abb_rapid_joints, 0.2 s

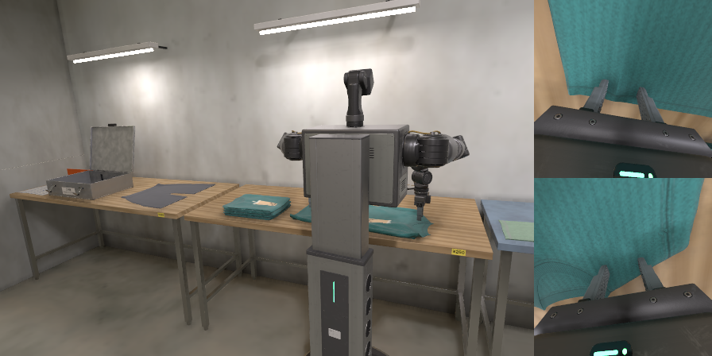R joints 84 10 -114 62 -66 6 -127, 606 -159 14, 0 0 -100, 100 2 0, 51. L joints 86 38 -120 62 -60 12 -150, 591 437 15, 0 0 -100, -100 -2 0, 51. Torso joints 757. Base. Camera -1199 -413 646, 82 53 -23, 54 -84 -6
T_ROB_R: MoveAbsJ [84.3,10.4,-113.6,62.2,-65.6,6.2,-127.0], vmax, fine, tool0;
T_ROB_R: g_MoveTo 51.3;
T_ROB_L: MoveAbsJ [86.4,37.8,-120.1,62.3,-59.8,12.0,-150.2], vmax, fine, tool0;
T_ROB_L: g_MoveTo 51.3;
Set_torso [756.6];
Set_base [0.0,0.0,0.0];

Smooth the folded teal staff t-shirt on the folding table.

T_ROB_R: MoveAbsJ [84.0,10.8,-113.5,63.1,-65.4,5.6,-126.5], vmax, fine, tool0;
T_ROB_R: g_MoveTo 44.3;
T_ROB_L: MoveAbsJ [86.2,38.3,-120.0,63.3,-59.5,11.3,-149.8], vmax, fine, tool0;
T_ROB_L: g_MoveTo 44.3;
